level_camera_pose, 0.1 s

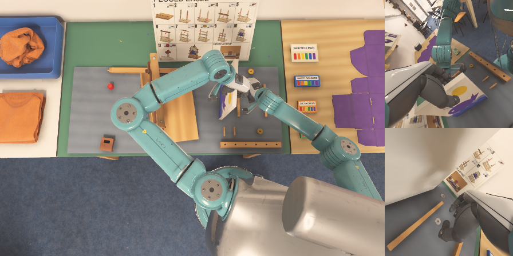R 247 1104 353, 0 100 1, -22 -1 97, 15, tips 17 26 106, 17 68 107, 6 43 74. L 149 915 291, -12 99 -1, -99 -12 0, 32, tips 15 -23 125, 24 -70 125, 7 -70 126. Base. Camera 1154, 0 98 18, 100 0 0
R562776338500600501478499597015t500500500i500500500m500500500 L537729323488599499401488500032t500500500i500500500m500500500 B500500500

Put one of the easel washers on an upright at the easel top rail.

R561779339500600500481500598015i499500500 Lt500499500i500499500
